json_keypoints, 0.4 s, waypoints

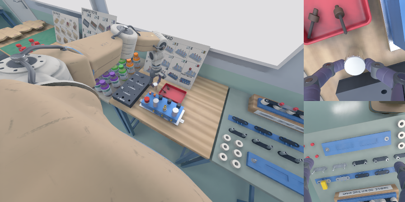R 452 -432 275, 0 0 -100, 0 100 0, 126, tips 0 -74 146, 0 74 147. L 476 411 9, 0 0 -100, -100 7 0, 26, tips 0 22 145, 0 -20 146. Base. Head 44 55. Camera 70 51 579, 41 40 -82, 70 -72 0
{"right": {"points": [452.3, -432.1, 395.0, 452.0, -505.1, 275.0, 452.0, -359.0, 275.0], "thumb": [0.0, -74.4, 146.1], "index": [0.0, 73.6, 146.7]}, "left": {"points": [476.4, 410.3, 129.0, 453.2, 412.2, 9.0, 499.0, 409.0, 8.9], "thumb": [0.0, 22.3, 145.3], "index": [0.0, -20.3, 145.8]}, "base": [0.0, 0.0, 0.000], "head": [0.769, 0.961]}

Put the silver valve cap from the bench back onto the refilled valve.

{"right": {"points": [452.2, -432.3, 395.0, 452.0, -505.3, 275.0, 452.0, -359.2, 275.0]}, "left": {"points": [476.2, 409.6, 132.1, 460.9, 410.9, 12.1, 491.0, 408.9, 12.1], "thumb": [0.0, -12.7, 125.6], "index": [0.0, 28.4, 112.7]}}
